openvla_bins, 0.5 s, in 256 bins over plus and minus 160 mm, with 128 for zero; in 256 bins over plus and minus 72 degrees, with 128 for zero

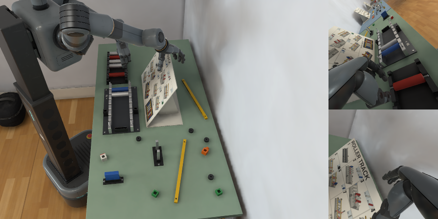R 21 -219 1370, -1 69 73, 73 -49 47, 96, tips 17 -13 122, 29 106 123, 6 107 125, -18 107 121. L -244 -275 1726, 0 65 76, -39 -70 60, 13, tips 17 -26 123, 25 -67 125, 6 -43 74, -13 -40 67. Base. Camera 1932, 1 -69 -72

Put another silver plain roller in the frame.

128 128 128 128 128 128 255 128 128 128 128 128 128 128 128 128 128 128 128 93 103 174 124 129 129 34 128 128 128 128 128 128 128 128 128 128 128 128 128 128 128
